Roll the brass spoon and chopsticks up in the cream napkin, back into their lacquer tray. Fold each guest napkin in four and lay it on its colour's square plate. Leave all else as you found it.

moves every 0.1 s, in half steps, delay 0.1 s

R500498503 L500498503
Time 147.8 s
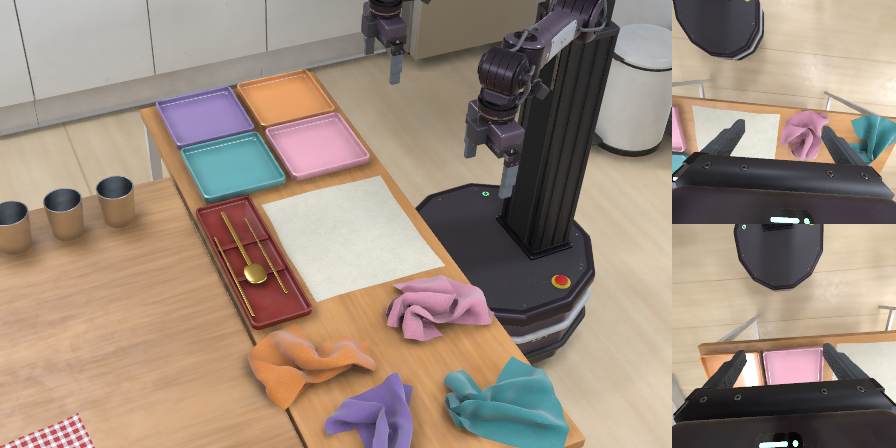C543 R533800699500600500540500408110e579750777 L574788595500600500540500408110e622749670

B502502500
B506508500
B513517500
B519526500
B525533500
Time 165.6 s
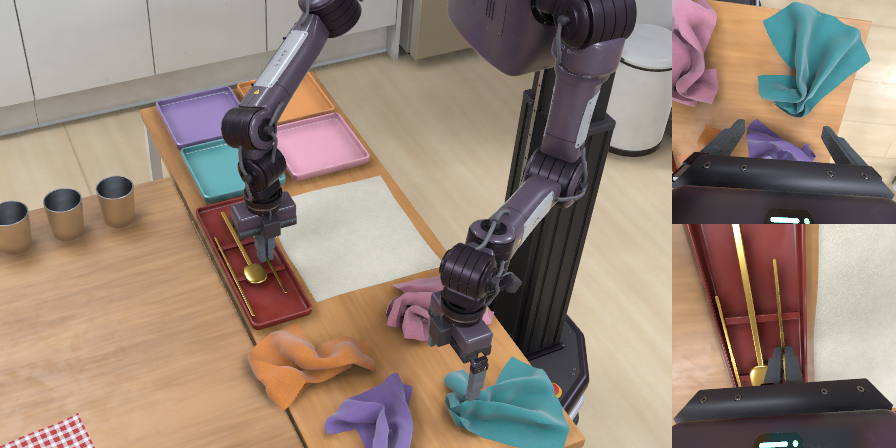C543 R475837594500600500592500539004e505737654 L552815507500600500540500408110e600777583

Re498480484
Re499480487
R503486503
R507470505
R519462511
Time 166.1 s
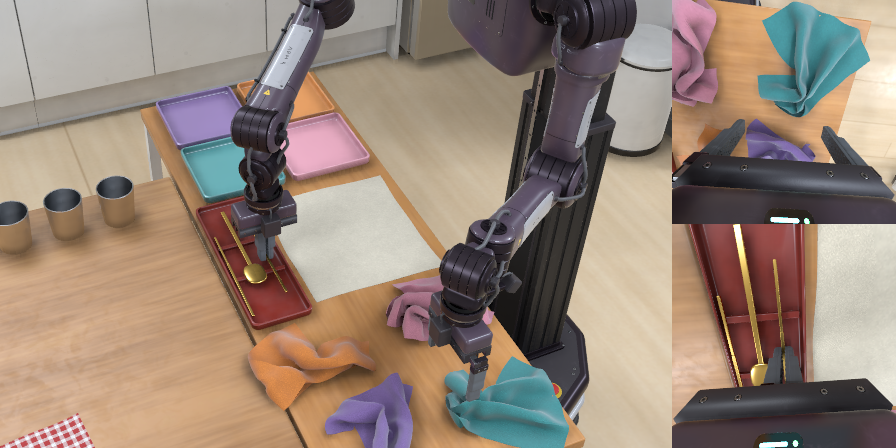C543 R475836594500600500592500539004e503732653 L552815507500600500540500408110e600777583

R536460518e467480540
R550470524
R560486528
R561496529
R563500530
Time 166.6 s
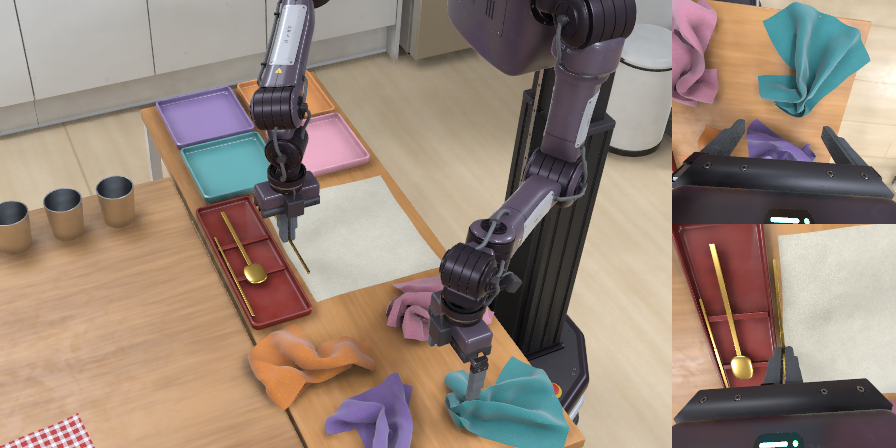C543 R487829599500600500592500539004e495729665 L552815507500600500540500408110e600777583

R563500532
R563502532
R555514529
R547532523
R531538514
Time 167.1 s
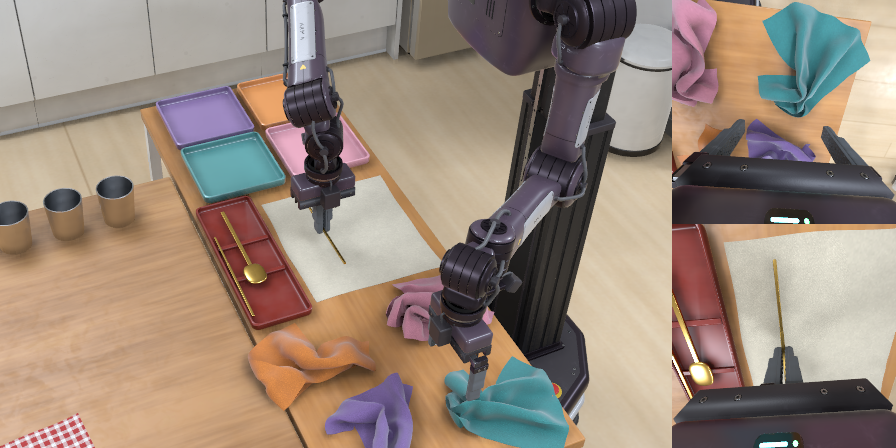C543 R503831606500600500592500539004e493733673 L552815507500600500540500408110e600777583

R514532508
R505520504
hold
hold
hold
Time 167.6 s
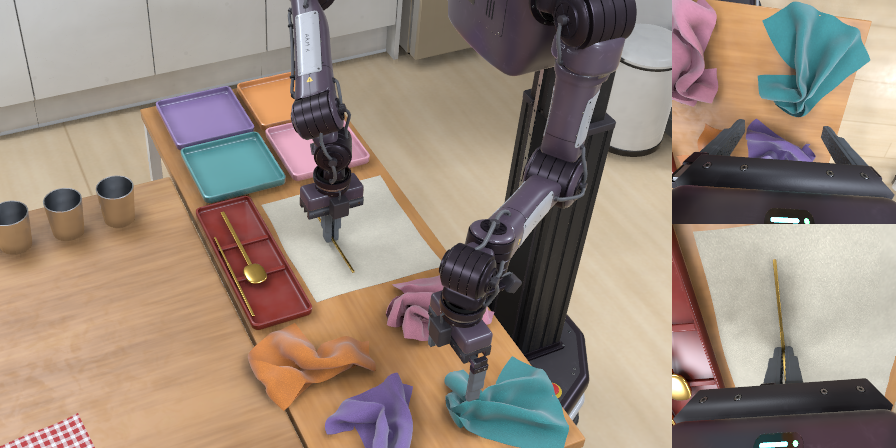C543 R506837608500600500592500539004e495737674 L552815507500600500540500408110e600777583

R501500503
R501504503
R499506502
R499504502
R501504503
R501504503
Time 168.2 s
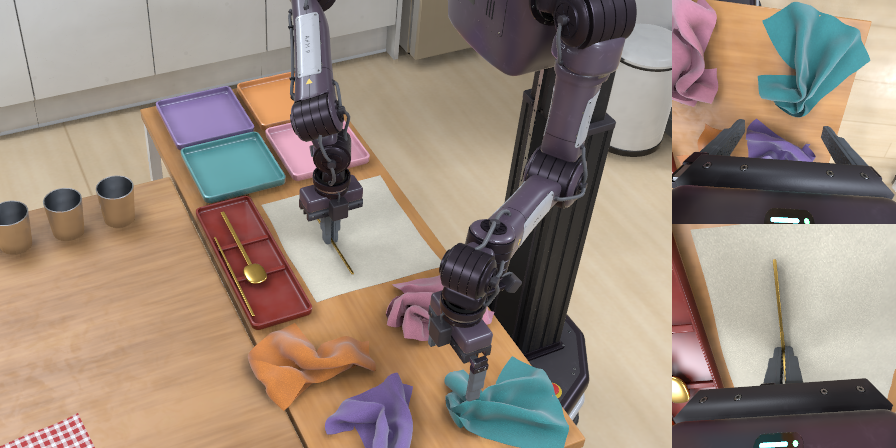C543 R506839608500600500592500539004e495737674 L552815507500600500540500408110e600777583

R499504502
R501498503
hold
hold
hold
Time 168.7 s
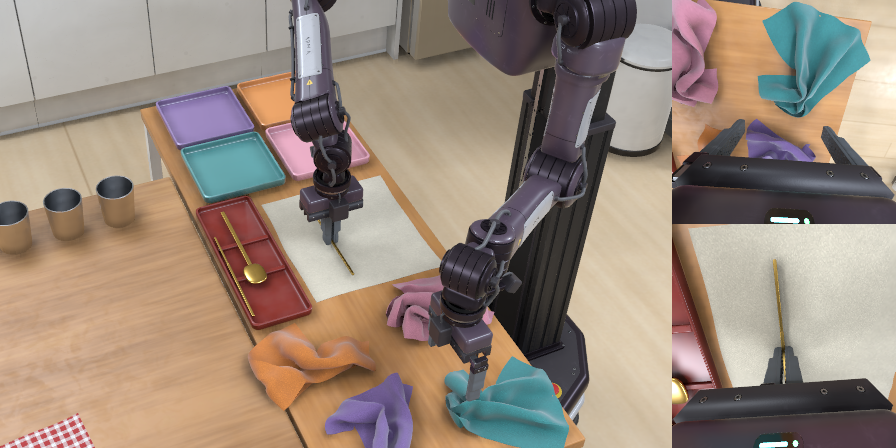C543 R506839608500600500592500539004e496737674 L552815507500600500540500408110e600777583

hold
hold
R501500503500500500514
R499500502499500502506
hold
R501498503
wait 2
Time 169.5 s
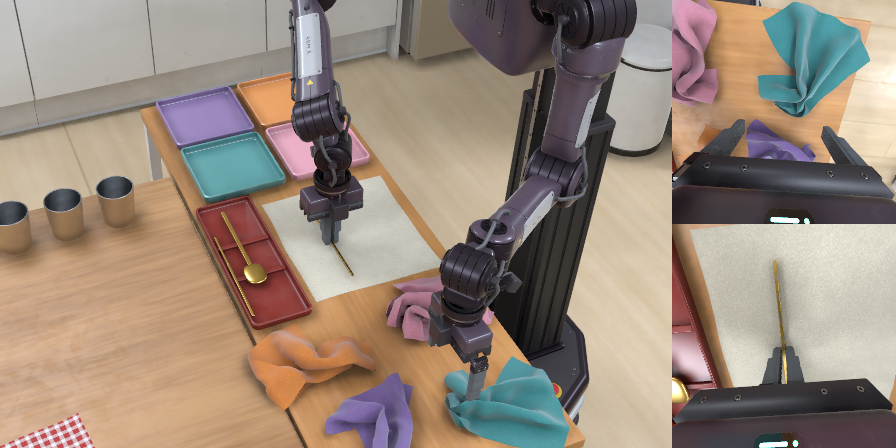C543 R506839608500600500592500539009e496737674 L552815507500600500540500408110e600777583

hold
R501482503
R499464502
R481454494498500504500
R463454484497500507505
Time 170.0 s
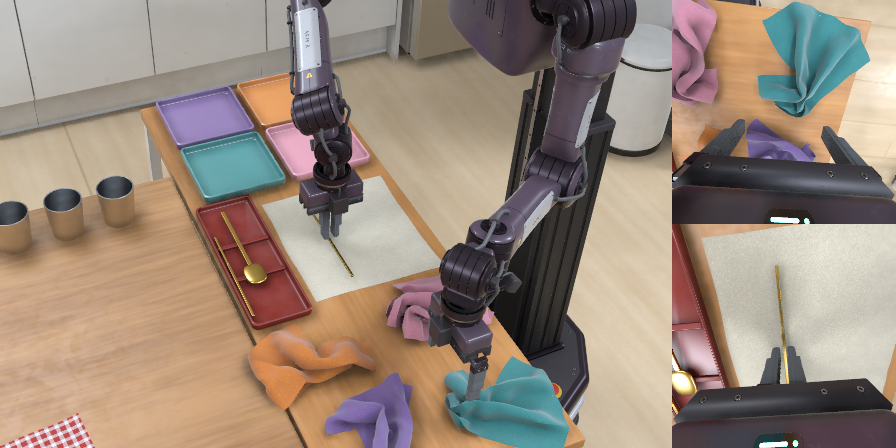C543 R505834607499600500592501539009e495736675 L552815507500600500540500408110e600777583

R445466476495500511500
R436484472495502515503
R430494470495502517500
R429496469493500516504
R426494470493500516500
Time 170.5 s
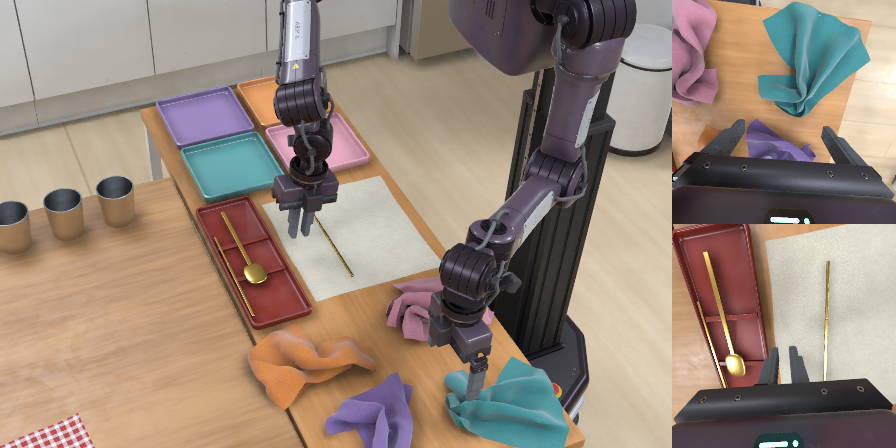C543 R488828600487599495591514538014e493731672 L552815507500600500540500408110e600777583

R428492471493500516500
R428492471493500516500e503486477
R428494471493500516500e505488474
R432506470494500515500e513500471
R439520475494500513500e519512467
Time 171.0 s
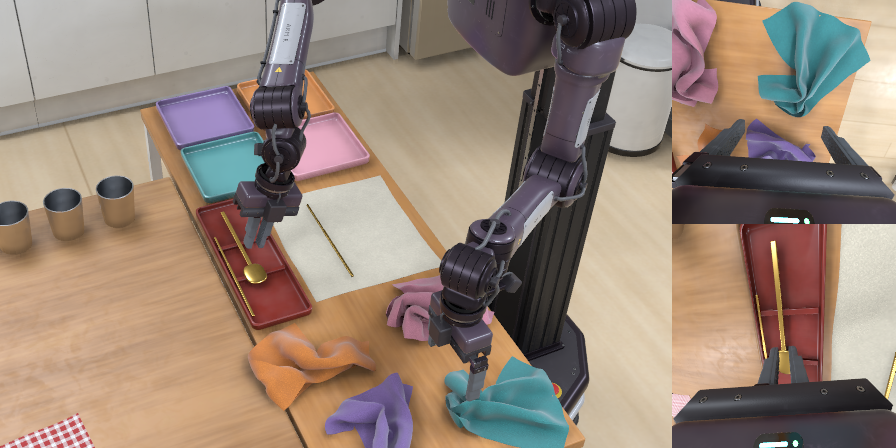C543 R468827591472595489588530537013e494728666 L552815507500600500540500408110e600777583

R459528484e522516470
R483530495497500503505e519518478
R496520500
hold
hold
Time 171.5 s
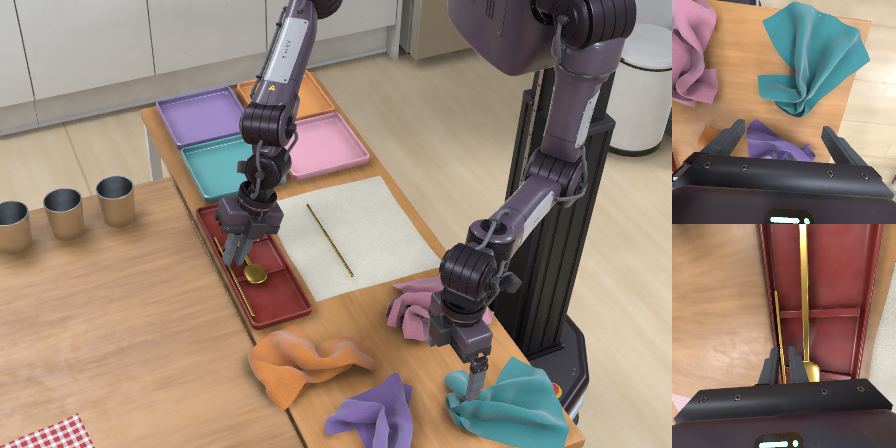C543 R460834587468594487587535536013e498731660 L552815507500600500540500408110e600777583

R503498503500500500505
R501498503500500500497
hold
hold
R503498503500500500497
hold
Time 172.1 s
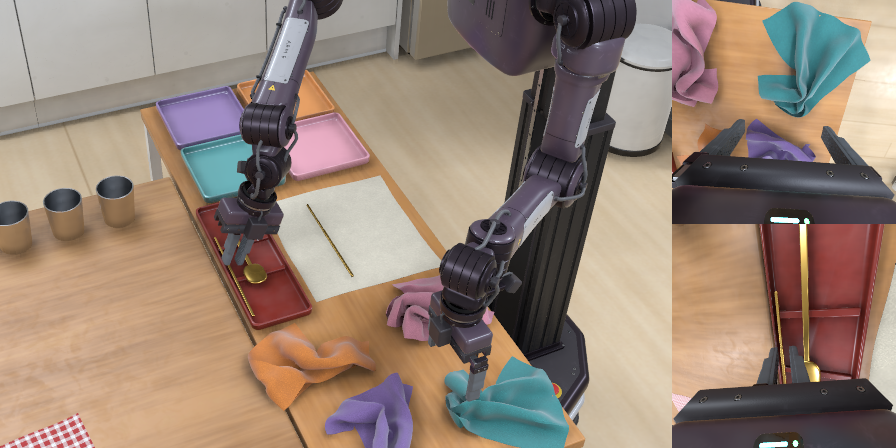C543 R460834587468594487587535536015e498731660 L552815507500600500540500408110e600777583

hold
R499498502
R499500502
R499500502
R498500504
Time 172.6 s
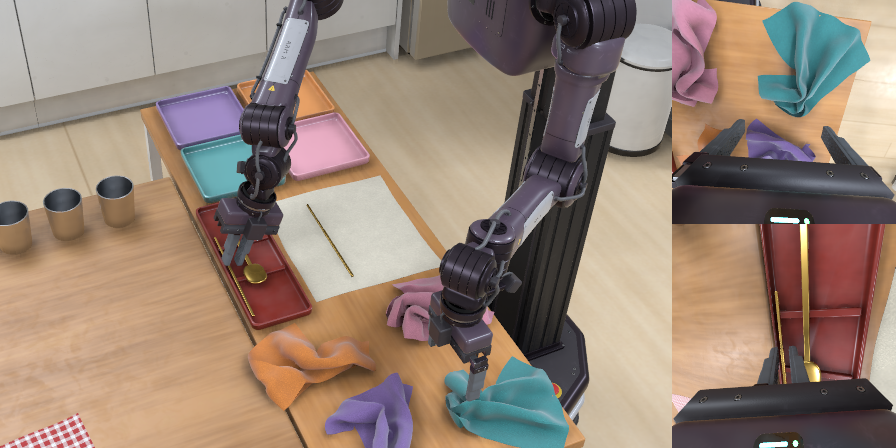C543 R460834587468594487587535536015e498732660 L552815507500600500540500408110e600777583

R498502504
hold
R501502503
hold
R501502503
